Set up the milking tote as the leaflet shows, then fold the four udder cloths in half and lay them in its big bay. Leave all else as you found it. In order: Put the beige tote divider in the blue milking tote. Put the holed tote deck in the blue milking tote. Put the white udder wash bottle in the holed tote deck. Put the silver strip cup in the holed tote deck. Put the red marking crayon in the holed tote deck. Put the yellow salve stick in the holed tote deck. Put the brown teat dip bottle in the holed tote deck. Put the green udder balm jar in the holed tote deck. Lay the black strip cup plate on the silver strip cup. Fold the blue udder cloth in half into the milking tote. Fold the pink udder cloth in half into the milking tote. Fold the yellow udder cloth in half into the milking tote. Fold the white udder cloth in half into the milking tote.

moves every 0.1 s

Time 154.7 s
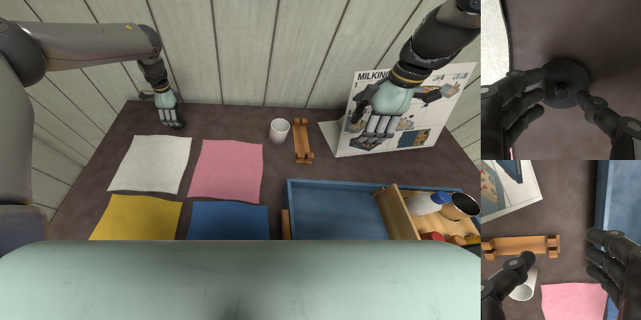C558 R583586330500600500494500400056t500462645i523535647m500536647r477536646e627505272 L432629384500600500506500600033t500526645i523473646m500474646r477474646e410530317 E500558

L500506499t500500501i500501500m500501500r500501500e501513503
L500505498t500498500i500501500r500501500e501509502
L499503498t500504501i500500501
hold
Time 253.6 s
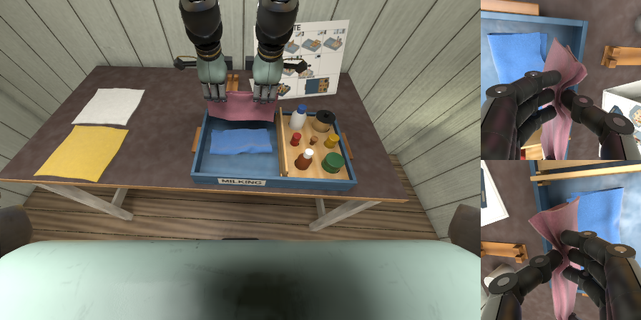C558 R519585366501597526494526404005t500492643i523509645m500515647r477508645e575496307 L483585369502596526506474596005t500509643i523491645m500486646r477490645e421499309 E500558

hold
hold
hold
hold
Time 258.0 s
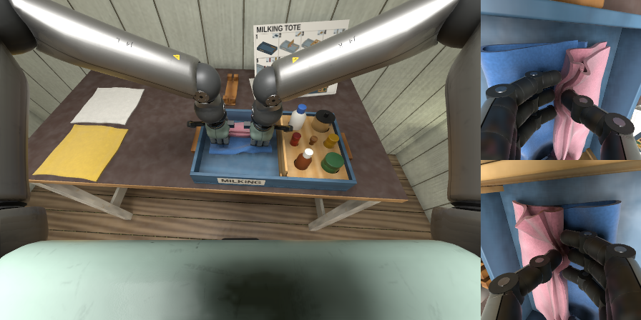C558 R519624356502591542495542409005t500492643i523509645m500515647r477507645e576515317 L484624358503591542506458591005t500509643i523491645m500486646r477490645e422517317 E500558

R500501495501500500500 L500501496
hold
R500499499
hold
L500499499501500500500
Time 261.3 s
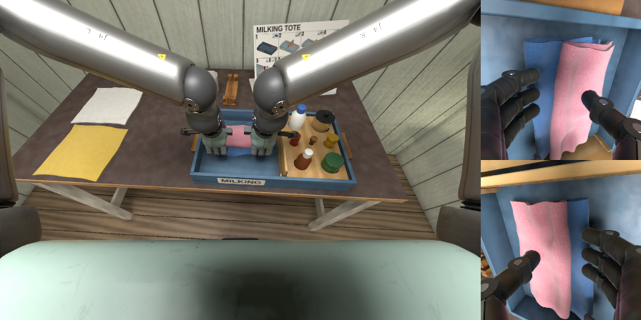C558 R518616344502591542495542410046t500468645i523531647m500531647r477531647e576508313 L483617345503591542505457590046t500532645i523469647m500469647r477469647e420510314 E500558

R501492501494501500500i500502500m500502500 L500492504494501501500
R501487504490502501500t500497500i500503500m500503500r500503500 L500486507490501501500t500503500i500497500m500497500r500497500
R500483505487502501500t500499500i500502500m500502500r500502500 L499482509486502501500t500501500i500498500m500499500r500499500
R500481506485502501500t500495500i500504500m500504500r500505500 L498480510484502502500t500504500i500495500m500496500r500496500
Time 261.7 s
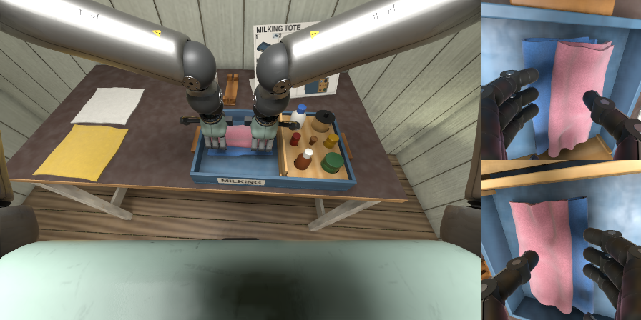C558 R519612346502596529492529405050t500466645i523533647m500533647r477533647e580506312 L483612348502596529507471595049t500534645i523467647m500467647r477467647e418508312 E500558

R500480507484502502500t500498500i500501500m500501500r500501500 L498480511484502502500t500501500i500499500m500499500r500499500
R500480507484502502500t500495500i500504500m500504500r500504500 L499480511485502501500t500505500i500496500m500496500r500496500
R501482506485502501500t500499500i500502500m500501500r500501500 L500481510485502501500t500502500i500499500m500499500r500499500
R501485504488502501500t500496500i500505500m500505500r500504500 L499485507488502501500t500505500i500496500m500496500r500496500
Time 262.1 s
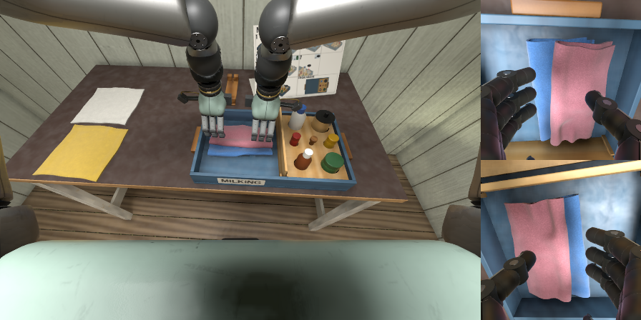C558 R519604348501600506489506401056t500462645i523536647m500536647r477536647e580505311 L482604353500600506511494599055t500537645i523464647m500465647r477465647e421506312 E500558

R500490503492501501500t500496500i500504500r500504500 L499491504492501501500t500504500i500496500m500495500r500495500
Rm500504500 L500495502496500501500t500504500m500496500
R500498499
L500499498
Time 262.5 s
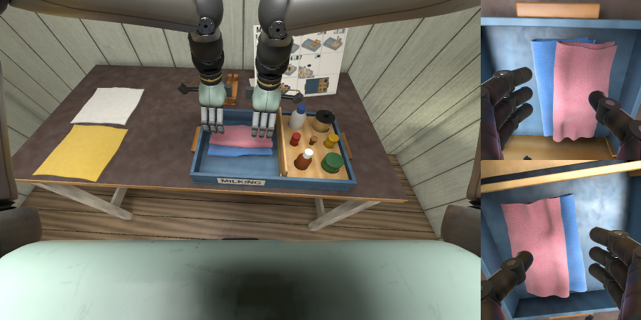C558 R519601349500600499488498401063t500459645i523539647m500539647r477539647e579505311 L482601354499600498512502599062t500541645i523461647m500461647r477460647e425506313 E500558

hold
hold
B500504500
B500510500
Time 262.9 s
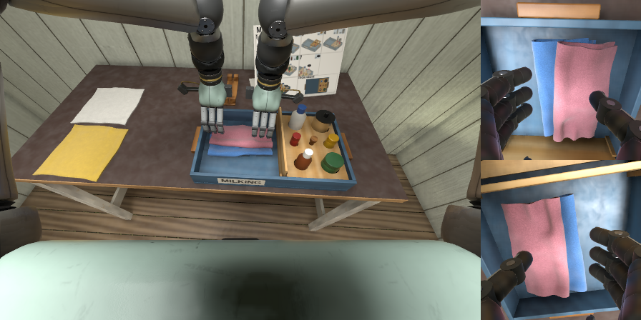C558 R519601349500600499488499401063t500459645i523539647m500540647r477540647e579505311 L482601354499600498512502599063t500541645i523461647m500461647r477460647e424506313 E500558

B500517500
B500525500
B500532499
B499538499
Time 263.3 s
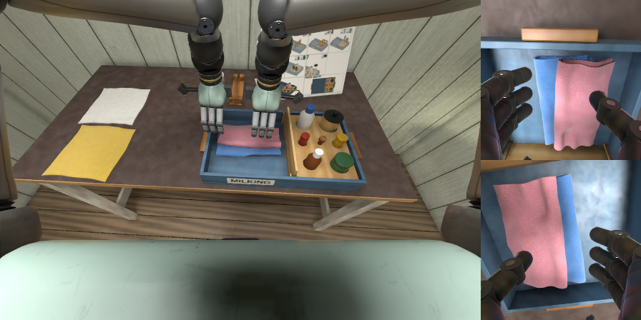C558 R518601349500600499488499401063t500459645i523539647m500540647r477540647e578505311 L482601354499600498512502599063t500541645i523461647m500461647r477460647e424506313 E500558

B499544500
B499550500
B500554499
B500559499
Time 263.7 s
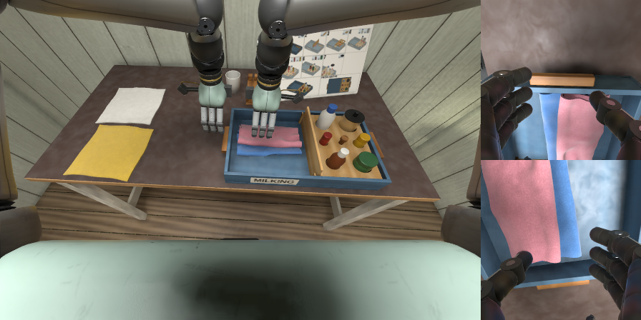C558 R519601349500600499488499401063t500459645i523539647m500540647r477540647e579505311 L482601354499600498512502599063t500541645i523461647m500461647r477460647e424506313 E500558

B499563499
B499565500
R499499498 B499568500
Re496498500 B499570499
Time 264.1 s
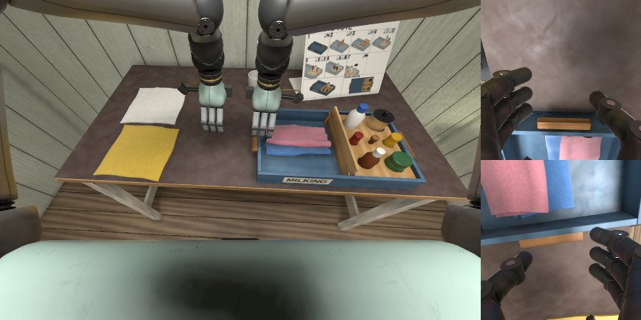C558 R519601349500600499488499401063t500459645i523539647m500540647r477540647e579505311 L482601354499600498512502599063t500541645i523461647m500461647r477460647e425506313 E500558

B499571499
B500571499
B499572499
B499570499
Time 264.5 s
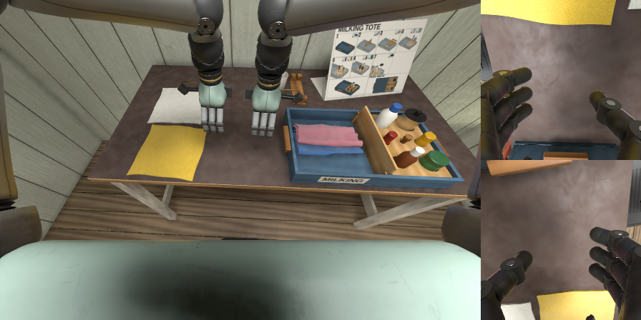C558 R519601349500600499488499401063t500459645i523539647m500540647r477540647e579504311 L482601354499600498512502599063t500541645i523461647m500461647r477460647e425506313 E500558

B499569500
B500565500
B500562499
B499560499
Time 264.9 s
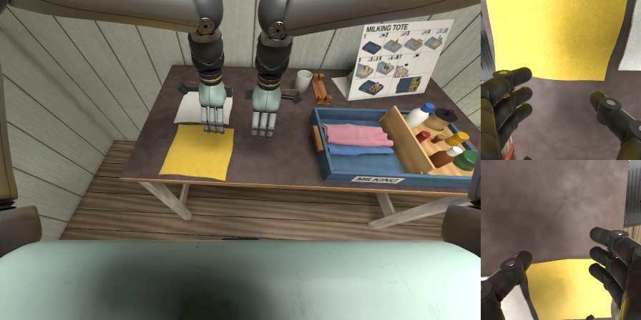C558 R519601349500600499488499401063t500459645i523539647m500540647r477540647e579504311 L482601354499600498512502599063t500541645i523461647m500461647r477460647e425506313 E500558

B499555500
B500548500
B500543499
B499537499
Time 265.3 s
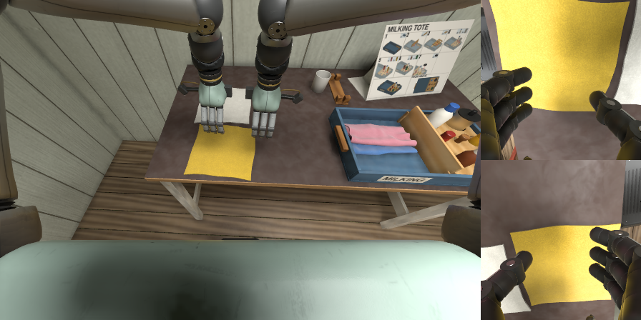C558 R519601349500600499488499401063t500459645i523539647m500540647r477540647e580504311 L482601354500600498512502599063t500541645i523461647m500461647r477460647e426506313 E500558

B499532500
B500525500
B500517500
B500510500
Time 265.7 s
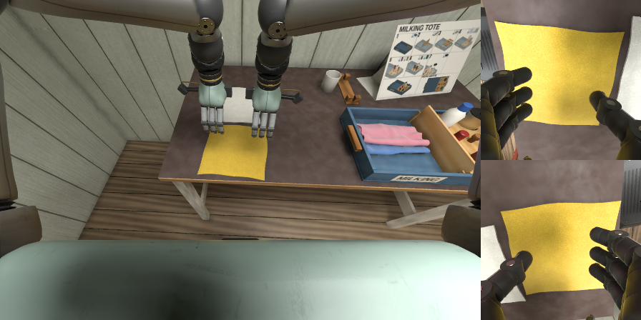C558 R519601349500600499488499401063t500459645i523539647m500540647r477540647e580504311 L482601354500600498512502599063t500541645i523461647m500461647r477460647e426506313 E500558

hold
hold
hold
hold
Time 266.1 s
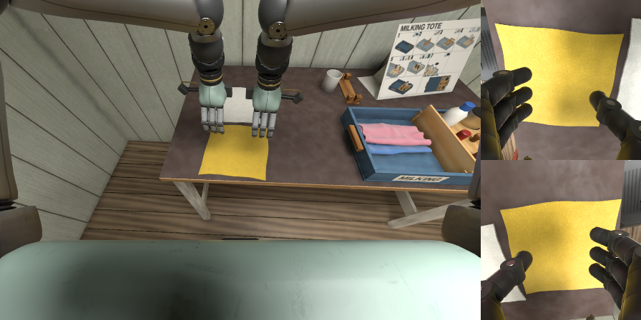C558 R519601349500600499488499401063t500459645i523539647m500540647r477540647e578504311 L482601354499600498512502599063t500541645i523461647m500461647r477460647e424506313 E500558

hold
hold
hold
hold
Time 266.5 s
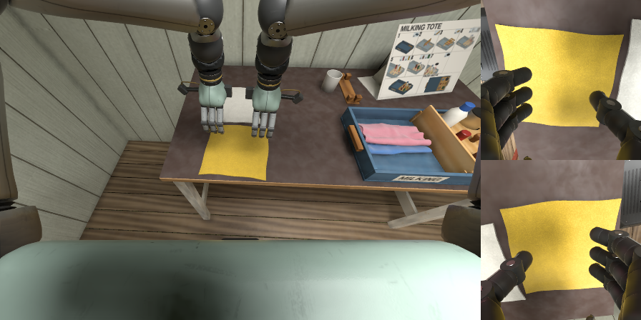C558 R519601349500600499488499401063t500459645i523539647m500540647r477540647e579504311 L482601354499600498512502599063t500541645i523461647m500461647r477460647e425506313 E500558

R499506499 L499506499
R498514499 L498514499
R497525499 L496525499
R495533499 L495532498
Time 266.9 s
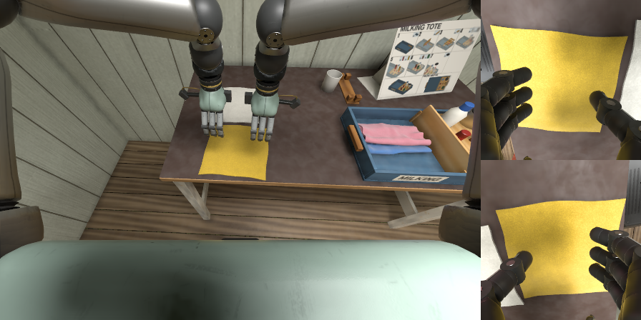C558 R518607349500600499488499401063t500459645i523539647m500540647r477540647e578508313 L481607354499600498512502599063t500541645i523461647m500461647r477460647e424509315 E500558

R494536499500499500500 L494536497
R493537499 L495537497
R494536498 L495535497501499499500
R496533498e492519508 L496531497
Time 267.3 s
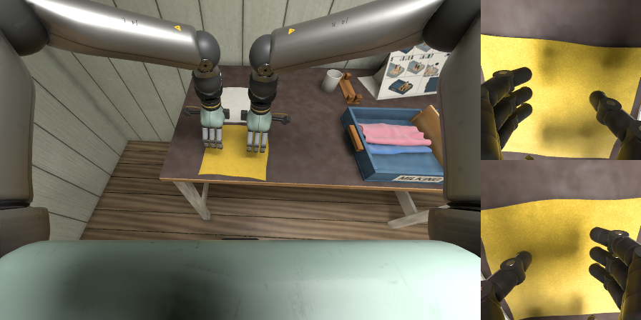C558 R515624349500600498489498401063t500459645i523539647m500540647r477540647e574518318 L479624353500600498511502599063t500541645i523461647m500461647r477460647e422519318 E500558

R497523499 L497522498
R499514499 L499514499
R500509499 L500510499e505505503
R500510498 L501509499
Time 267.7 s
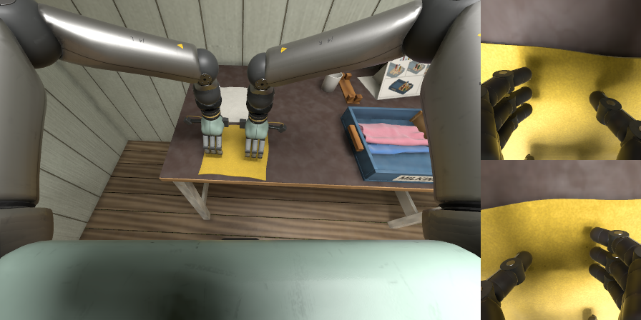C558 R515632349500600499489499401063t500459645i523539647m500540647r477540647e572522320 L478631353500600499511501599063t500541645i523461647m500461647r477460647e423523319 E500558

R501508499 L501507500
R501505500 L500505499
L499503499
hold
